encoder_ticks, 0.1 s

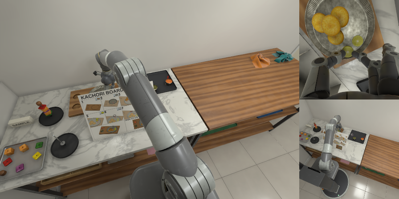R joints -15 62 0 56 -15 69 26, 775 211 77, 5 8 -100, 85 -53 0, 17, tips 0 -22 175, 30 105 172, 0 18 176, -30 102 173. Torso joints 804. Base. Camera 14 136 828, 61 -18 -77, -28 -96 0
1875,2750,2045,2681,1881,2835,2342,17,0,-22,175,30,105,172,0,18,176,-30,102,173,804,0,0,2048

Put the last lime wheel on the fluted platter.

1876,2756,2048,2680,1886,2826,2344,2,0,-19,174,30,105,172,0,12,174,-30,102,174,804,0,0,2048
